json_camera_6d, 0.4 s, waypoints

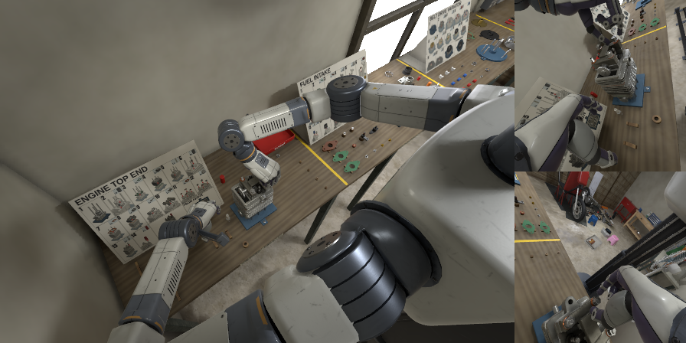R 33 27 837, 2 54 84, 92 31 -22, 13, tips 15 27 124, 15 67 125, 6 43 74, -10 40 66, -21 39 60. L -149 172 817, 0 54 84, -22 82 -53, 81, tips 15 2 124, 24 -95 125, 6 -95 125, -10 -40 66, -21 -39 59. Base. Camera 950, 0 -54 -84
{"right": {"position": [0.033, 0.027, 0.837], "rotation": [0.381, -0.783, 0.492, 0.924, 0.313, -0.217], "gripper": 0.013, "thumb": [0.015, 0.027, 0.124], "index": [0.015, 0.067, 0.125], "middle": [0.006, 0.043, 0.074], "ring": [-0.010, 0.040, 0.066], "little": [-0.021, 0.039, 0.060]}, "left": {"position": [-0.149, 0.172, 0.817], "rotation": [0.976, 0.184, -0.118, -0.219, 0.821, -0.527], "gripper": 0.081, "thumb": [0.015, 0.002, 0.124], "index": [0.024, -0.095, 0.125], "middle": [0.006, -0.095, 0.125], "ring": [-0.010, -0.040, 0.066], "little": [-0.021, -0.039, 0.059]}, "base": [0.000, 0.000, 0.000]}

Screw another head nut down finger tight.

{"right": {"position": [0.033, 0.027, 0.838], "rotation": [0.384, -0.784, 0.488, 0.923, 0.316, -0.219], "gripper": 0.007, "thumb": [0.015, 0.031, 0.124], "index": [0.015, 0.063, 0.125], "middle": [0.006, 0.043, 0.074], "ring": [-0.010, 0.040, 0.066], "little": [-0.021, 0.039, 0.059]}, "left": {"position": [-0.149, 0.171, 0.818], "rotation": [0.976, 0.184, -0.118, -0.219, 0.821, -0.527], "gripper": 0.082, "thumb": [0.015, 0.002, 0.125], "index": [0.024, -0.095, 0.125], "middle": [0.006, -0.095, 0.125], "ring": [-0.010, -0.040, 0.065], "little": [-0.021, -0.039, 0.060]}, "base": [0.000, 0.000, 0.000]}
